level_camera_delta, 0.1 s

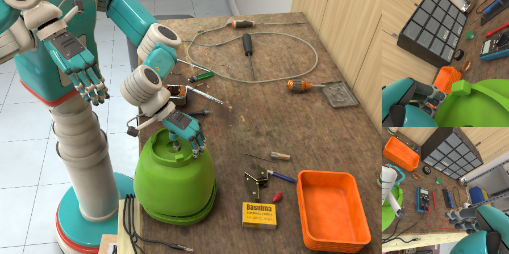R -167 381 468, 0 100 0, 78 0 -63, 63, tips 10 -8 81, 14 69 82, 3 70 83, -8 70 80, -19 69 68. L -5 563 481, 19 98 -10, -86 21 47, 24, tips 9 -8 82, 13 -42 83, 3 -42 83, -9 -39 80, -18 -37 72. Camera 728, 0 71 70, 100 1 0

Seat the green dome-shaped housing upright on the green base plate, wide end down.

R500500500500500500500 L500499500500500500485t500484497i501509497m500507497r500502499
